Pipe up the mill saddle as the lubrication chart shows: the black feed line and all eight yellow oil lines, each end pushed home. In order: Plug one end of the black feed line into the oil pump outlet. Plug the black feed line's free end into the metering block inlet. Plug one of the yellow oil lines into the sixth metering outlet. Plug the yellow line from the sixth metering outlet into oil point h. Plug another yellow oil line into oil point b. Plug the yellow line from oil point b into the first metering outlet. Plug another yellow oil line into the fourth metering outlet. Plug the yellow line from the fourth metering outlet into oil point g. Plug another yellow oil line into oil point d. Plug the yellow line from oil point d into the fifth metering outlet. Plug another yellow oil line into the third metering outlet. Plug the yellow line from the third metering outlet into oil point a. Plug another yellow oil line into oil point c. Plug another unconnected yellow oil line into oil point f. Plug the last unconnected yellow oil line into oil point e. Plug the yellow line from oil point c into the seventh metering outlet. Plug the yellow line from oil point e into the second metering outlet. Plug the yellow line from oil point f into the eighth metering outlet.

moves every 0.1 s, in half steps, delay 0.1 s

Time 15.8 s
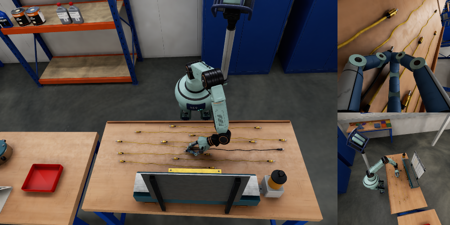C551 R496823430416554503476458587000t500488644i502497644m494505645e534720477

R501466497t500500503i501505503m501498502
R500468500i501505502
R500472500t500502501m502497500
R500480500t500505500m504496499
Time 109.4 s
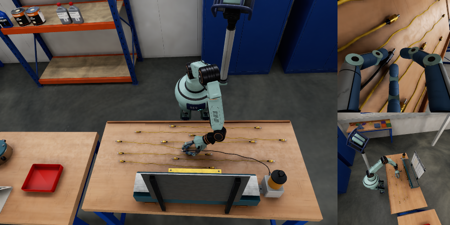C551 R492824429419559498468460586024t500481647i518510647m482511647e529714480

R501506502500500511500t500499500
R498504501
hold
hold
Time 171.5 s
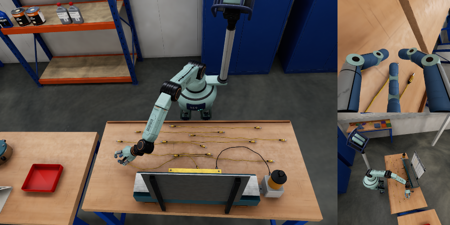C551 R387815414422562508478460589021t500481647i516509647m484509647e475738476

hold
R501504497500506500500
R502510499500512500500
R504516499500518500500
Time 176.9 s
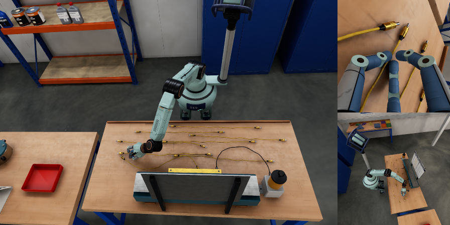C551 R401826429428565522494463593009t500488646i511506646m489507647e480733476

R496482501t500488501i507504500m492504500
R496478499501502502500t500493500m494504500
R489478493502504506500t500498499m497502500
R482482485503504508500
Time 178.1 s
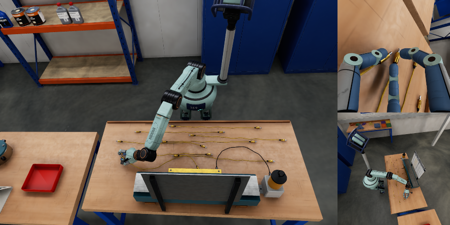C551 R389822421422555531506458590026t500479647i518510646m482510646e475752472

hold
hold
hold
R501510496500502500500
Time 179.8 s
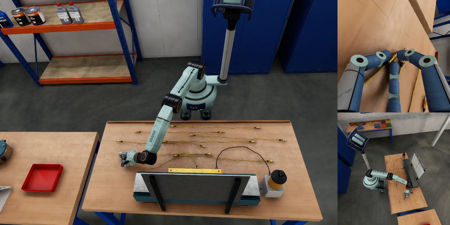C551 R390825420423555533509458590013t500486647i512507646m487508647e475759471

R494484513t500504498i495497498m505497497
R488488526t500504499i495497499m504497499
R481496537t500497502i504502503m497501503
R479500542
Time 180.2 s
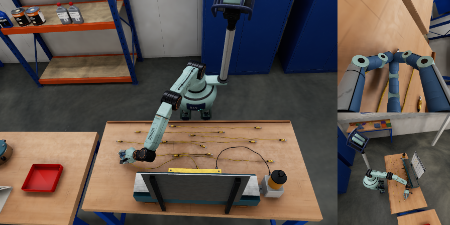C551 R388822424423555533509458590002t500491645i507504644m492505644e475753472

R483500534m497502502
R489500523
R493504511
R497508503
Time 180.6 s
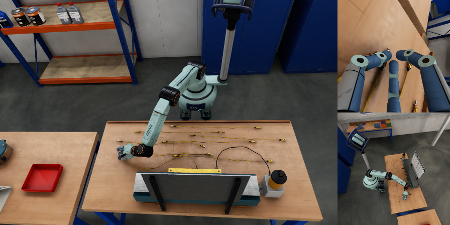C551 R384822430423555533509458590010t500487647i511506646m489506646e473746475

R499512498
R501514497
hold
hold
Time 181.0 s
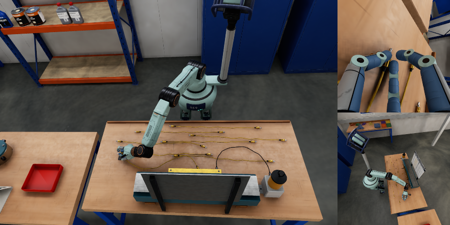C551 R384825430423555533509458590010t500488646i512507647m489507646e472748474

hold
hold
R500496500t500493500i504503500m495503500
R500490500t500491500
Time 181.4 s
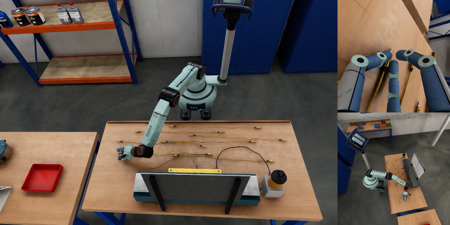C551 R384825430423555533509458590010t500487646i512507647m489507646e472748474

R500492500500494500500t500493500i504502500m496502500
R501498502500488500500t500499500
R503500503500482500500
R505500502500476500500t500502500
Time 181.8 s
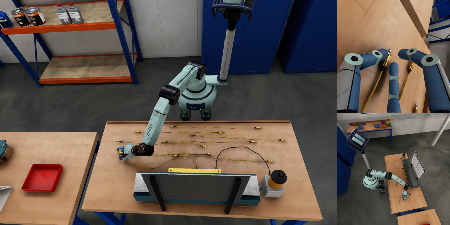C551 R384824430421555528503458591022t500480646i516509647m484509646e473745475

R505498502500474500500
R503498503500476500500
R503498501500478500500
R503500501500480500500
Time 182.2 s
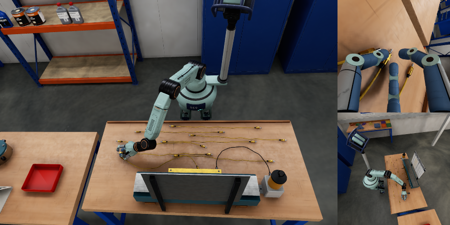C551 R385823430417554513486458590021t500482646i516509647m484509647e474735478

R503500501500486500500
R503502501499492498500
R503500501499496498500
R500500500500498500500
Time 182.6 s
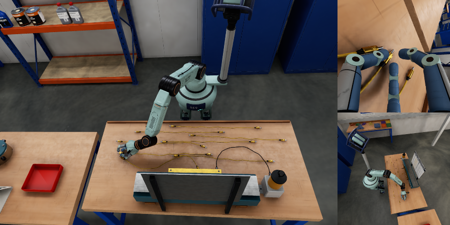C551 R386823430417555505478458588021t500482646i516509647m484509647e474731480

hold
hold
R500508500500504500500
R502516499500506500500
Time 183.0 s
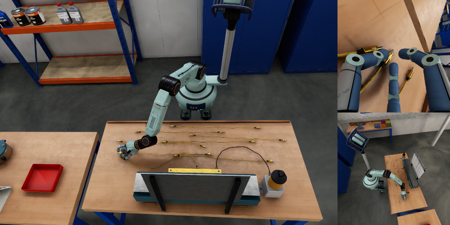C551 R386824430416555505478458588021t500482646i516509647m484509647e474730480

R501516497
R500512500
hold
Rt500498501
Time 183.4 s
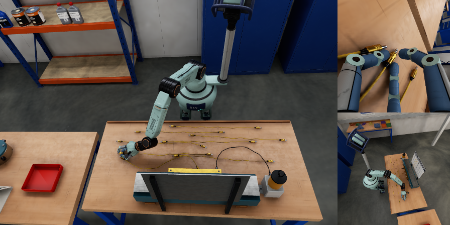C551 R386826430416554507480458589019t500483646i516509647m485510646e474733479

Rt500503501i496498500m503497500
hold
Rt500499501i499500500m500499500
Rt500501499i495498498m504497498
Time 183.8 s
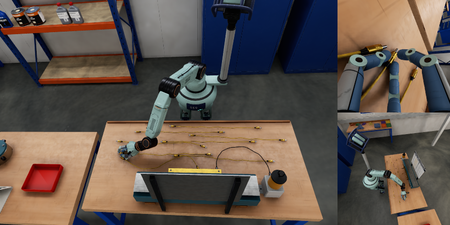C551 R386826430416554506480458589014t500486646i513508647m487509646e474733479

Rt500502498i495497497m504496497
Rt500503499m505496498
hold
hold
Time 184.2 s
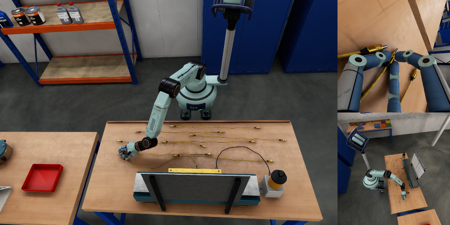C551 R386826430416555506480458589009t500487645i509505644m489508646e474733479

R500498500m503496498
R500494500
R500488500m502496498
R499486496500502500500t500502499i501500501m501497499
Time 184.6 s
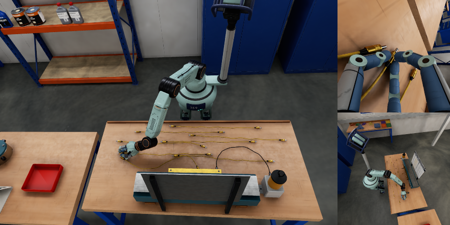C551 R386825430417555507480458588009t500486646i509505644m489508646e474733479

R501486480500510500500
R505486462500516500500
R508494457500518500500
R508498463500516500500
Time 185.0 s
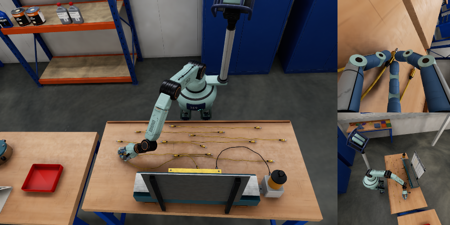C551 R387822425417555513487458590010t500486646i510505645m489508646e475736477

R505500479
R504500492501502502500
hold
hold
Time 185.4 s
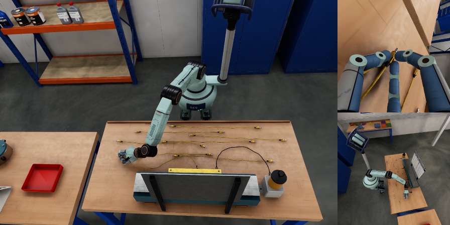C551 R388823421418554519492458590010t500486646i510505645m489508646e476743474

hold
R498504501
R498508501
R500510500
R502510499i499500500m501496499
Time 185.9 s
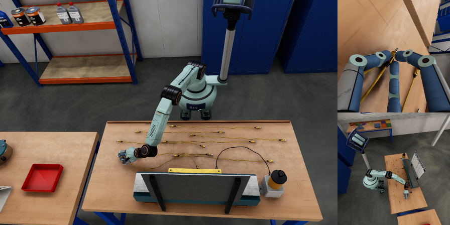C551 R387823421418554518492458590010t500486646i510505645m489508646e475744474

hold
R499508498
hold
hold
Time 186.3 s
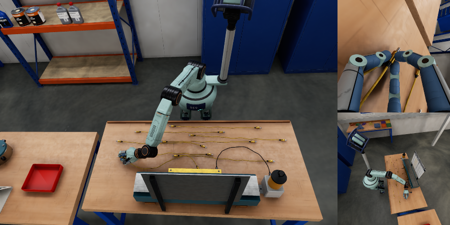C551 R388825421418554518492458590009t500486646i509505645m489509646e475745474

Rt500503499i498499499m501494499
Ri497499498m502494498
hold
R500500500t500503499i496498498m503494498
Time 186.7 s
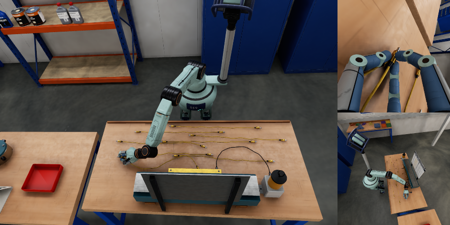C551 R388825421418554518492458590010t500487646i510505645m488508646e475745474

R500486500t500504498
R498468501m504494497
R497446503t500503499i499500500m503496498
R495430508499500504500
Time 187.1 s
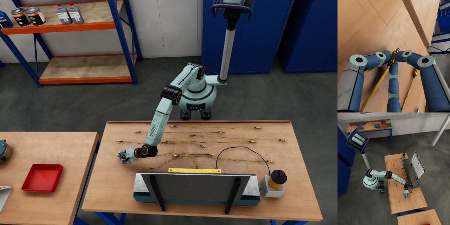C551 R388821421418554518492458590009t500487646i508505644m487507646e476743474

R492426518502498510500m503497498
R490428525503496514500
R491432527504496516500
R490436525504496518500
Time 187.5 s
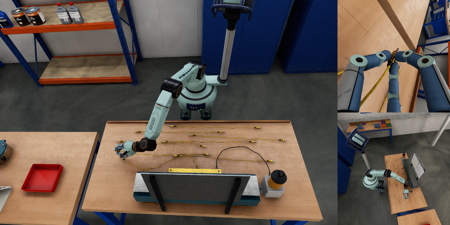C551 R386806424414549517493457590010t500486646i509505645m487507646e477731478

R487438524504496518500
R488436526504496518500
R485430523504496516500i500499499
R483426519502496516500
